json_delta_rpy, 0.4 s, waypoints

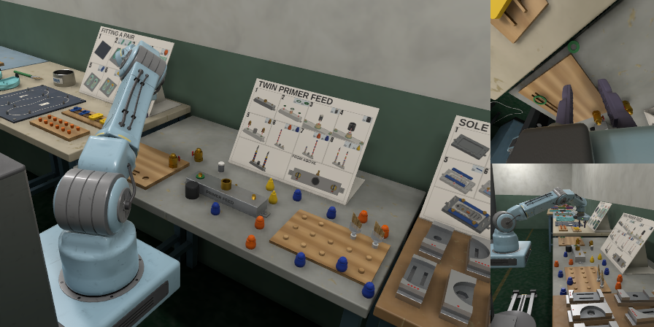R 582 448 113, -1 0 -100, 91 -40 -1, 36. Base. Camera -342 -562 662, 76 45 -47, 54 -84 7

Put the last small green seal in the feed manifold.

{"arm": {"position": {"x": 7.0, "y": 27.3, "z": -46.0}, "rotation": {"roll": 0.3, "pitch": -0.4, "yaw": -0.5}}}
